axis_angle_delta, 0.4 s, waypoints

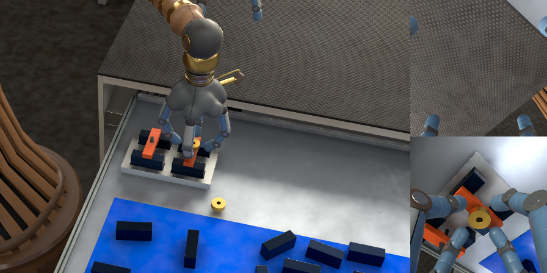R 734 -186 84, 0 0 -100, 14 -99 0, 51, tips 0 -35 179, 36 0 179, 0 36 179, -36 1 178. L 671 94 276, 0 0 -100, 0 -100 0, 195, tips 0 110 179, 110 0 179, 0 -110 179, -110 0 179. Camera 1051 -1281 1147, -19 71 -68, 94 33 8

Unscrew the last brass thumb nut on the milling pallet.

right position: 0.0 0.0 0.0; rotation: 0.00 0.00 -1.00 41.7; gripper: 5.1; thumb: 0.0 0.0 0.0; index: 0.0 -0.1 -0.1; middle: 0.0 0.0 0.0; ring: 0.0 0.0 0.0
left position: 0.0 0.0 0.0; rotation: 0.86 -0.44 0.25 0.1
